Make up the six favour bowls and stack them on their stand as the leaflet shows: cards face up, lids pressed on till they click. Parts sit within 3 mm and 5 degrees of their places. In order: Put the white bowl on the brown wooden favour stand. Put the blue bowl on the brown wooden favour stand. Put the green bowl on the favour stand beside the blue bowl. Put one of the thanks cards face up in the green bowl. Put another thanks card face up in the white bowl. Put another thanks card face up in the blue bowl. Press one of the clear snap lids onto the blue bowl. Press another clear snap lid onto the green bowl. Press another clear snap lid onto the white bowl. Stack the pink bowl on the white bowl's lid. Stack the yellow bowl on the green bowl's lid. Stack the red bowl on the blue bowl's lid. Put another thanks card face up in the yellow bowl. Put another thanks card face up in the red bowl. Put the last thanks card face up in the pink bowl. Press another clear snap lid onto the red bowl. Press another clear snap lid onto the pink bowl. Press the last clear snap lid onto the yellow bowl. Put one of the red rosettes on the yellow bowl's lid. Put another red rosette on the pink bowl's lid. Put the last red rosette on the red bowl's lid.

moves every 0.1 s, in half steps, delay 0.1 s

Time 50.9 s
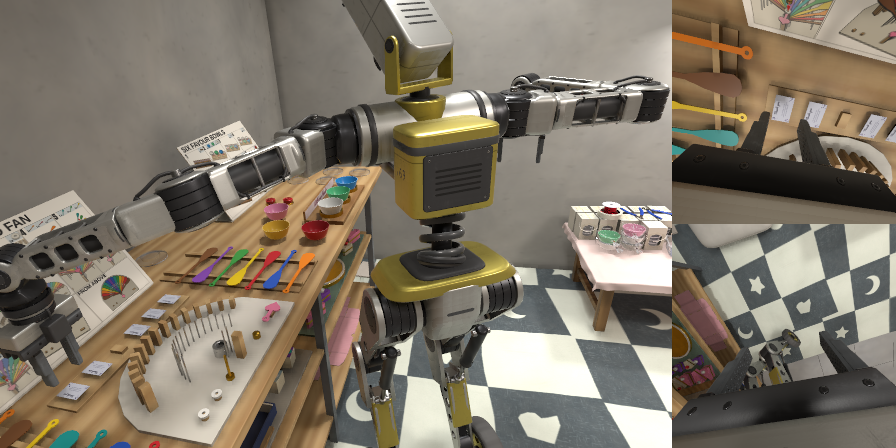C525 R626597545500600500592500461095e665548484 L365622383500600501528499596040e434551398

hold
hold
L498510499500498500500
L498524499500496500500
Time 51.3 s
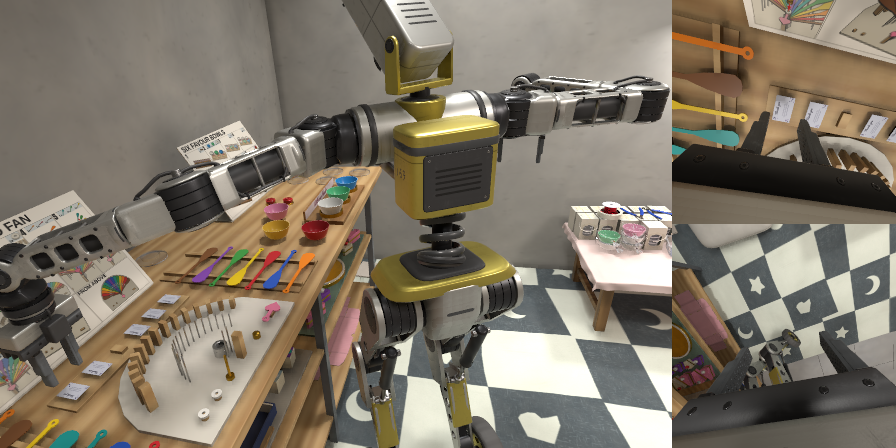C525 R626597545500600500592500461095e665548484 L365622383500600500527500596040e434552398

L498540499
L498548499
L500540500
L499526502
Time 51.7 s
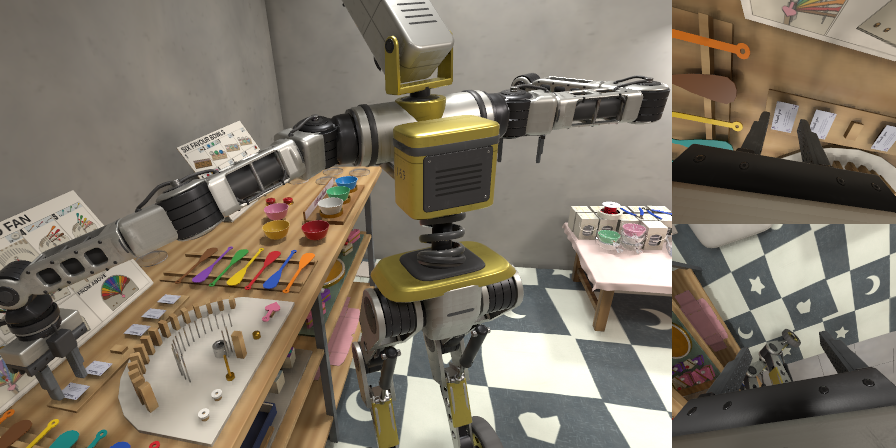C525 R626597545500600500592500461095e665548484 L365631383500600500526500596040e432557400

L500512500
L500504500
hold
L501500498500500500503
L500500500
